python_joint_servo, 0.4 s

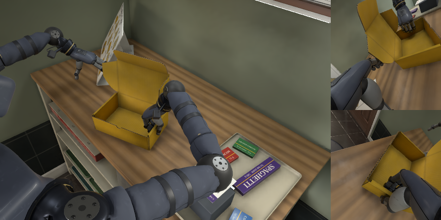R joints 77 36 -74 85 95 -78 -43, 551 -126 926, 1 -20 -98, 1 98 -20, 4, tips 15 37 123, 21 55 123, 4 56 123, -12 57 120, -28 59 109. L joints 89 46 -83 66 121 -65 -52, 649 234 1007, 6 -13 -99, -40 90 -14, 96, tips 15 24 116, 21 -117 117, 4 -119 118, -13 -119 114, -27 -113 96. Torso joints 659. Base. Camera -72 -450 1653, 69 31 -66, 44 -90 3
right.servo_j([1.343, 0.627, -1.291, 1.491, 1.667, -1.362, -0.750])
right.gripper.move(0.004)
right.move_thumb(0.015, 0.037, 0.123)
right.move_index(0.021, 0.055, 0.123)
right.move_middle(0.004, 0.056, 0.123)
right.move_ring(-0.012, 0.057, 0.120)
right.move_little(-0.028, 0.059, 0.109)
left.servo_j([1.554, 0.795, -1.456, 1.150, 2.114, -1.127, -0.912])
left.gripper.move(0.096)
left.move_thumb(0.015, 0.024, 0.116)
left.move_index(0.021, -0.117, 0.117)
left.move_middle(0.004, -0.119, 0.118)
left.move_ring(-0.013, -0.119, 0.114)
left.move_little(-0.027, -0.113, 0.096)
torso.move(0.659)
base.move(0.000, 0.000, 0.000)

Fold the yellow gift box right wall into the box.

right.servo_j([1.322, 0.619, -1.284, 1.475, 1.656, -1.368, -0.761])
right.gripper.move(0.000)
right.move_thumb(0.019, 0.067, 0.108)
right.move_index(0.020, 0.043, 0.118)
right.move_middle(0.004, 0.053, 0.122)
left.servo_j([1.582, 0.849, -1.507, 1.301, 2.109, -1.059, -0.828])
left.move_index(0.021, -0.118, 0.116)
left.move_middle(0.004, -0.118, 0.118)
left.move_little(-0.028, -0.115, 0.094)
torso.move(0.656)
